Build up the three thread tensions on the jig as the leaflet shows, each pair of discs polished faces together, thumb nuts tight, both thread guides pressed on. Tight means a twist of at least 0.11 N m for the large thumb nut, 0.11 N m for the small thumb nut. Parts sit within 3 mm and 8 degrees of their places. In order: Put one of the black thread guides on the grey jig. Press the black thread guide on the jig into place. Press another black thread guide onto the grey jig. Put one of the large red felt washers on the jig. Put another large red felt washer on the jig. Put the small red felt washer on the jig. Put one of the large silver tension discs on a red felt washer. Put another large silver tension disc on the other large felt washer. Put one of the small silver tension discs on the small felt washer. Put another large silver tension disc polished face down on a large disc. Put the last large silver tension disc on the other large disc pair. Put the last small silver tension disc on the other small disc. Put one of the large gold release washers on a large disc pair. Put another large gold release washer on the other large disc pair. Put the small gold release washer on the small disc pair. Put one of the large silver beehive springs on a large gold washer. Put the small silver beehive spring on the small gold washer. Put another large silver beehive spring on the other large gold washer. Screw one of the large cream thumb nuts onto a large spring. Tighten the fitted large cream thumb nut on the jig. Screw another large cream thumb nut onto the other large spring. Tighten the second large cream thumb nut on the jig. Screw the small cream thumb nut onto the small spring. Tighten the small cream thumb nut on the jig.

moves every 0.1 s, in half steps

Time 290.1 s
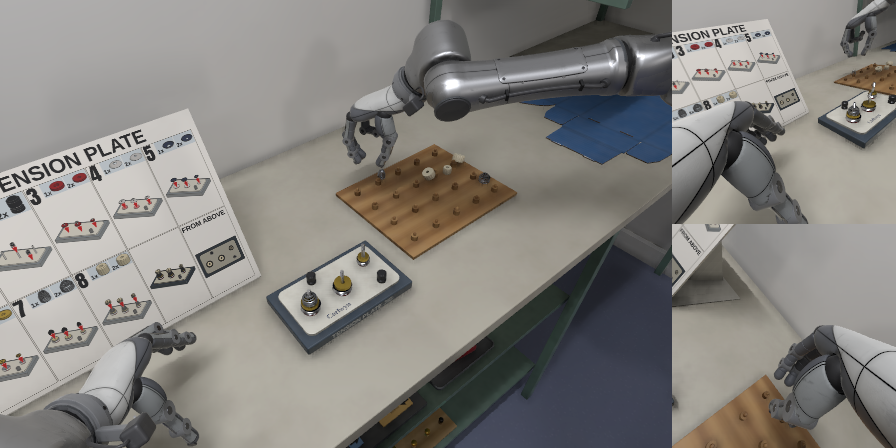C543 R508623427500600500414500552025t515530634i526571635m507571635r490543572e616568390 L446634320537589526531515406104t509510633i525388635m506387635r489387631e405571204

R530500575502512500500
R532500575502512500500
R529512569502510500500
R525526559502508500500
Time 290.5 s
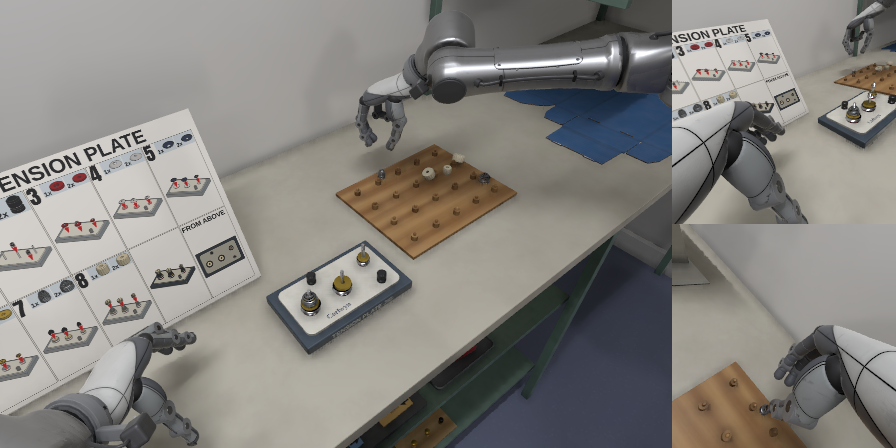C543 R513624441500600501418500557025t515530634i526571635m507571635r490543572e616569390 L446634320537589526531515406104t509510633i525388635m506387635r489387631e405571204

R516544539
R508554518
R501548502
R501534496
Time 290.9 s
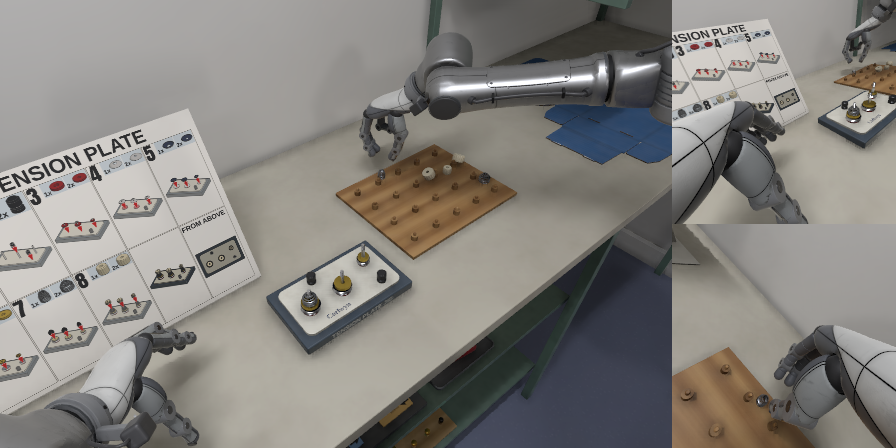C543 R515635447500600501419499559025t515530634i526571635m507571635r490543572e615574391 L446634320537589526531515406104t509510633i525388635m506387635r489387631e405571204

R501518496e491506504
R501512496
R500508498
R500508498
